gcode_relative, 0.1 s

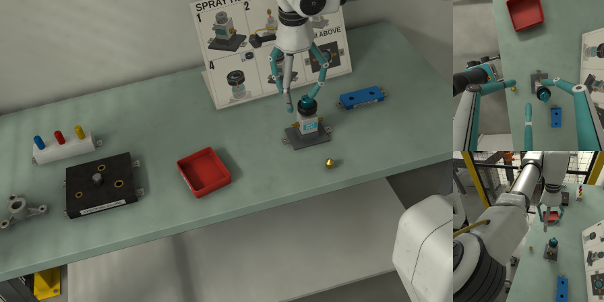R 551 -49 1041, 0 1 -100, 68 -73 -1, 64, tips 0 -38 200, 33 19 200, -33 19 200. Base. Camera -157 396 1769, 64 -23 -73, -45 -88 -12

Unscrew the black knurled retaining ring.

G91 G1 X5.5 Y-8.7 Z-0.3 A0.1 B0.0 C-4.2 S63.9
